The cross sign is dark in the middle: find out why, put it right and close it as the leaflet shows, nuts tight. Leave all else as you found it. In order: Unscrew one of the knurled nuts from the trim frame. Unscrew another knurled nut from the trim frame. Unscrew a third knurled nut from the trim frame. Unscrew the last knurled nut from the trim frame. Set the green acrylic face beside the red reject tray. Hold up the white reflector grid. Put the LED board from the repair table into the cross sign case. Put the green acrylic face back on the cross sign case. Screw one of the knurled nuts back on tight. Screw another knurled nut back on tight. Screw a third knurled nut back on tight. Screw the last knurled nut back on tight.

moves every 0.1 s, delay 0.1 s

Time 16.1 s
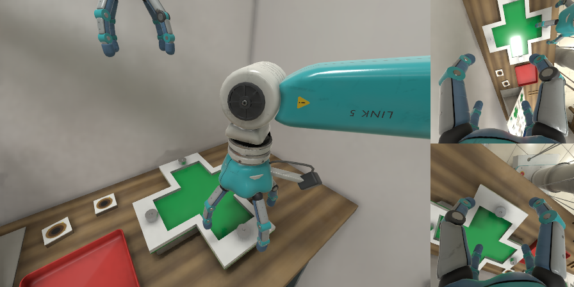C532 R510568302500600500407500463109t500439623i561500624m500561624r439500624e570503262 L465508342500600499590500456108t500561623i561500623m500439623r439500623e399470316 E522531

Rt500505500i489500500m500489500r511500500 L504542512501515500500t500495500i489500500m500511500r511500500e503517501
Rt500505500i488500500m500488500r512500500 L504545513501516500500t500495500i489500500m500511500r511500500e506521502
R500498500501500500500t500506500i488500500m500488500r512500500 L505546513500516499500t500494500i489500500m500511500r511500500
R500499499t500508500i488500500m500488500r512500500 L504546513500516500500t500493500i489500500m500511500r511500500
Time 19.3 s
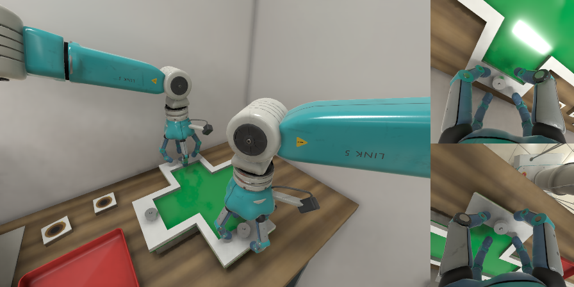C532 R513580301500600500407500463056t500465623i534500623m500534623r466500623e569508260 L475579358500600500537500407055t500535623i534500623m500466623r466500623e421501316 E522531

hold
hold
R501499499
L500499499
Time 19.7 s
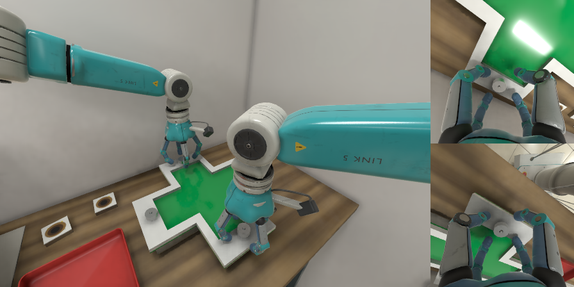C532 R513581301500600500407500463056t500465623i534500623m500534623r466500623e569508260 L475579358500600500537500407055t500535623i534500623m500466623r466500623e421501316 E522531

R500500499 L500500499
R499500499 L500501499
R499500499
R500500499 L500500499
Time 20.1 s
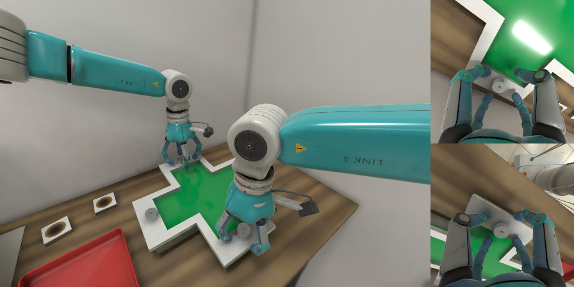C532 R513581301500600500407500463056t500465623i534500623m500534623r466500623e569509259 L475580358500600500537500407055t500535623i534500623m500466623r466500623e421501316 E522531

R500500499 L500500499
R500500500 L500500499
R500501500 L499500500
R500500499m500501501 L499500500
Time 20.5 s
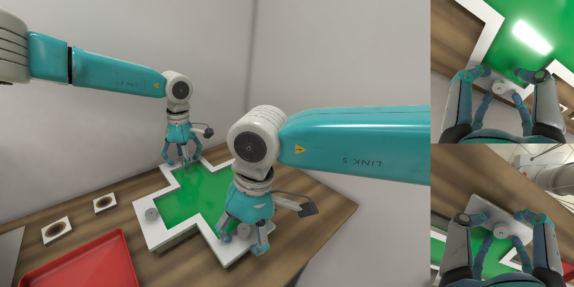C532 R513581301500600500407500463056t500465623i534500623m500534623r466500623e569509259 L475580358500600500537500407055t500535623i534500623m500466623r466500623e422501316 E522531

Rt500500501 L500500499
hold
L500499499
hold
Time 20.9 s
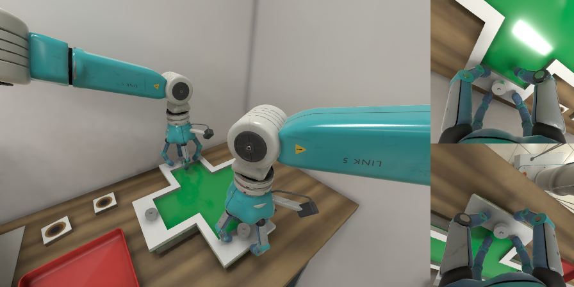C532 R513581301500600500407500463055t500466623i534500623m500534623r466500623e569509259 L475581358500600500537500407055t500535623i534500623m500466623r466500623e422502316 E522531

hold
Rt500499500
L500499499
L500500499
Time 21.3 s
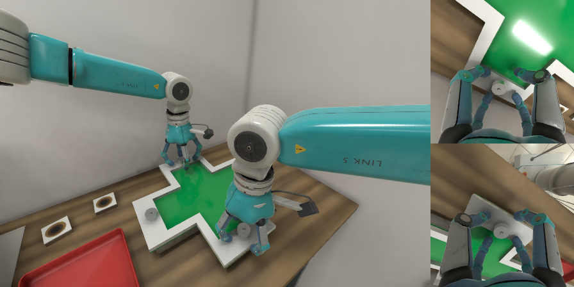C532 R513581301500600500407500463055t500466623i534500623m500534623r466500623e569509259 L475581358500600500537500407055t500535623i534500623m500466623r466500623e422502316 E522531

L500501500
hold
L500500499
Rm500502500
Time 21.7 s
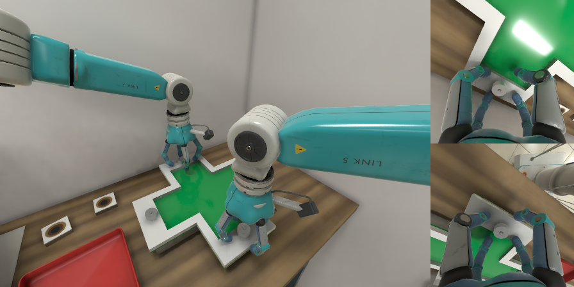C532 R513581301500600500407500463055t500465623i534500623m500534623r466500623e569509259 L475582358500600500537500407055t500535623i534500623m500466623r466500623e422502315 E522531

hold
hold
Rm500502501
L499500500
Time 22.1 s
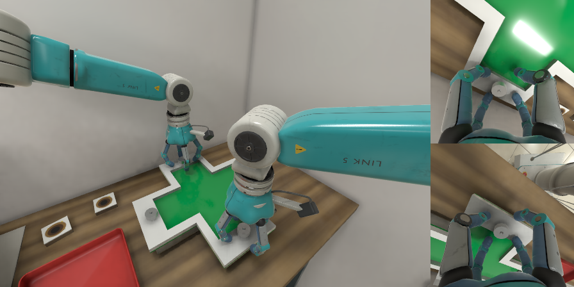C532 R513581301500600500407500463056t500466623i534500623m500534623r466500623e569509259 L475582358500600500537500407055t500535623i534500623m500466623r466500623e422502315 E522531

hold
Rt500499500 L500500499
L500501499
hold
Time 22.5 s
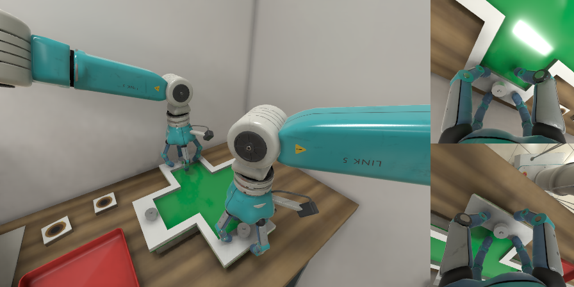C532 R513581301500600500407500463056t500465623i534500623m500534623r466500623e569509259 L475582358500600500537500407055t500535623i534500623m500466623r466500623e422502315 E522531

Rm500503501
hold
hold
R500499499500500499500t500508500i492500500m500492500r508500500 L499499499t500492500i492500500m500508500r508500500
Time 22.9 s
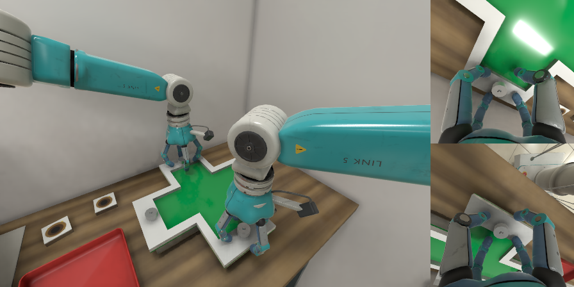C532 R513581301500600500407500463056t500465623i534500623m500534623r466500623e569509260 L475582358500600500537500407055t500535623i534500623m500466623r465500623e422502316 E522531

R500498499499500499500t500512500i489500500m500488500r511500500 L499498499t500488500i489500500m500512500r511500500
Rt500512500i489500500m500487500r511500500 L499498500t500488500i488500500m500512500r512500500
R499498500t500512500i489500500m500487500r511500500 Lt500488500i488500500m500512500r512500500
Rt500503499i497500499m500496498r503500499 Lt500495500i493500500m500502500r510500500
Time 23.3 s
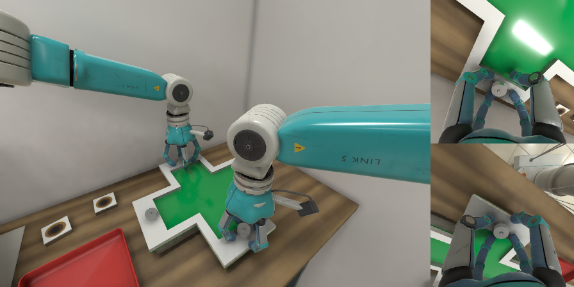C532 R513581301500600499407500463033t500477623i524500623m500524623r476500623e568509260 L475582359500600500537500407034t500523623i524500623m500476623r476500623e422502315 E522531

Rt500507497i489500496m500489495r511500496 Lt500495500i495500500m500499500r505500500
Rt500512494i483500492m500482491r518500492 Lt500498499i498500499m500505498r501500499
Rt500513494i482500491m500481491r519500491 Lt500494498i493500497m500512496r506500497
Rt500509496i489500495m500484493r516500493 Lt500491495i487500493m500519492r513500493
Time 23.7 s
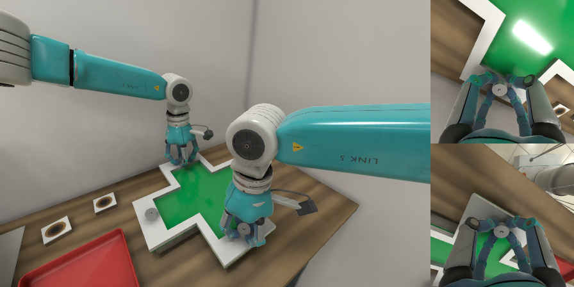C532 R513581301500600499407500463020t500484621i515500620m500517621r482500622e568508260 L475582359500600500537500407027t500516623i517500623m500476624r482500623e422502315 E522531

Rt500506497i493500497m500488495r512500495 Lt500489494i483500491m500523490r518500491
Lm500522489r517500491
hold
Lt500494497
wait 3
Rt500513494i484500492m500480489r520500489 Lt500487492i476500484m500531481r525500483
Rt500520488i474500483m500470479r530500479 Lt500481486i468500475m500539471r533500474
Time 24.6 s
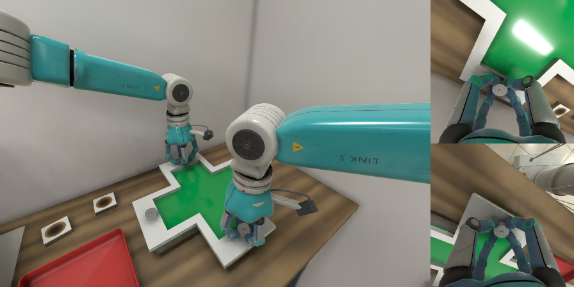C532 R513581301500600499407500463020t500484621i515500620m500517622r482500622e568508259 L475582359500600500537500407019t500511620i515500621m500478623r484500622e422502315 E522531

R503498498t500521487i473500481m500469477r532500478 L503497497
R506498497 L506497496
R510498495t500522486i472500480m500467475r533500476 L510497495t500483488
R516498494t500524483i469500476m500464470r536500471 L516497493t500483487i468499474m500540470r533499473
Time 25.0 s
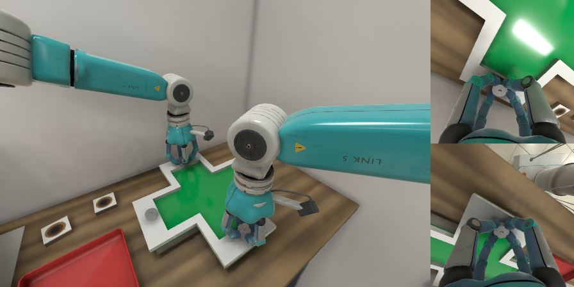C532 R514581301500600500407500463018t500485621i514500620m500516622r482500622e571509259 L476582358499600500538501407018t500510619i514500621m500478623r485500621e423502315 E522531

R519498493t500527480i467500471m500461465r539500466 L520497492t500482487
R523498492t500528478i466500469m499460462r540500463 L524497492i468499474r534499472
R526498491 L527497491i468499474r534499472
R528498490m499460462 L529497490i468499474r534499472
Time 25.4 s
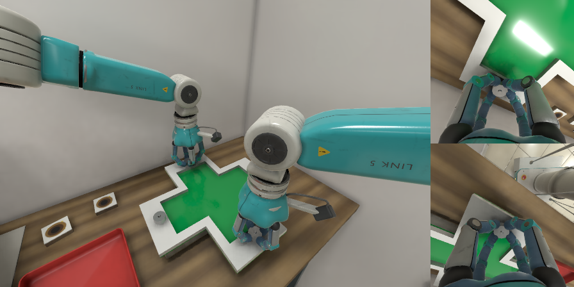C532 R520581299500600500407500463017t500486621i513500620m500516621r482500621e579509257 L482582356499600500538501407018t500509619i513500621m500478623r485500621e429503315 E522531

R528498490500500499500 L529497490i469499474r534499472
R526498490 L527497490i469499473r534499472
R524498491 L525497491i469499474r534499472
R521498492 L522497492i469498474r534498472
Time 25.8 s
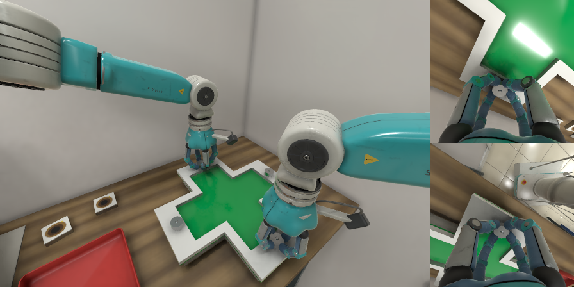C532 R530581295500600500407500463017t500486621i513500620m500516621r482500621e588508254 L491582352499600500538501407018t500509619i513500621m500478623r485500621e435503315 E522531

R518498493 L520497493i469498474r534498472
R515497494 L517497494t500483488i469498474m500541469r534498472
R512497495 L513497495i469498474r534498472
Li469498474r534498472
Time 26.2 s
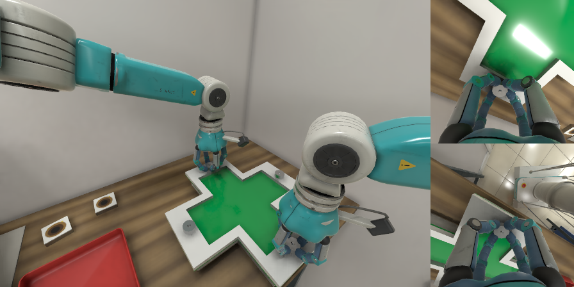C532 R535581293500600500407500463017t500486621i513500620m500516621r482500621e592508252 L497582350499600500538501407018t500509619i513500620m500478623r485500621e440504314 E522531

Li469498474r534498472
Li469498474r534498472
Rt500527479i466501470m499460462r540501463 Li469498474r534498472
Ri466501470m499460462r540501463 Li469498474r534498472
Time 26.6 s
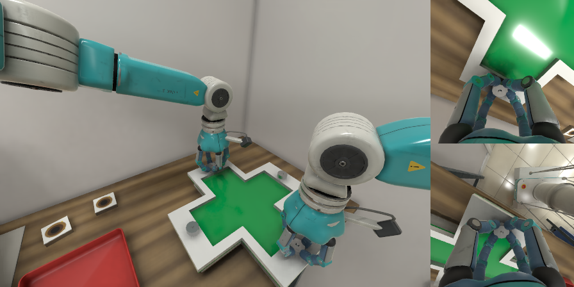C532 R536581293500600500407500463017t500486621i513500620m500516621r482500621e592508252 L498582350499600500538501407018t500510619i513500621m500478623r485500621e440504314 E522531

Ri466501470m499460462r540501463 Li469497474m499540469r534498472
R502497499t499523484i471501477m498465470r536501472 L503496498t500487491i473497480m499536475r529497478
R501497499500499500500t499519488i476501483m498469477r531501478 L502495498499500499500t500490494i477497484m499533480r526497483
R500497500500487500500t499516490i479502487m498472481r527502482 L502495498499487499500t500492495i479496486m499530482r523496485
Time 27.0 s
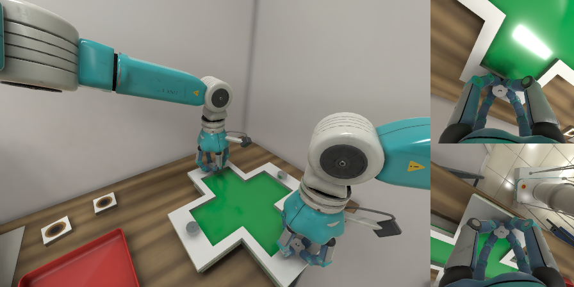C532 R536581293500600499407500462018t500485621i513500620m500516621r482500621e592508252 L498582350499600500538501407018t500510619i513500621m500478623r485500621e439504314 E522531

R500497500500465500500t499514492i482502489m497475484r525502485 L503495499500465499500t500493496i481496488m499528484r521496487
R500497500501449500500t499513493i483502491m497477486r523502487 L504495500500450499500t500494497i482496489m499527485r520496488
R500497501501445500500t499512494i485502492m497478487r521502488 L504495501500445499500t500495497i483496490m499526486r519496489
R500497501500444500500t499511494i486502492m497479488r520502489 L504495502500444500500t500496498i484496491m499525487r518496490
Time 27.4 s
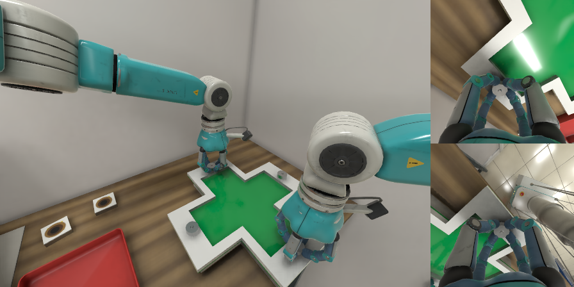C532 R536581293500600500440500420019t500484621i514500621m500516622r482500622e592504254 L498582351500600500580500439019t500511620i514500621m500478623r484500622e440505314 E522531

R500497502500444500500t499509495i488502494m497482490r517502491 L503496502500443500500i484496491m499524487r517496490
R499498502501444500500t499511495i487502493m497481489r519502490 L502496503500443499500t500496498i485496491m499524487r517496490
R498498502501444500500t499510495i487502493m497481489r519502490 L502496503501443499500i485496491m499524488r517496490e503505496
R498497502500444500500i488502493m497481489r518502490 L501496503501444500500t500496498i485496492m499523488r517496490e503506496
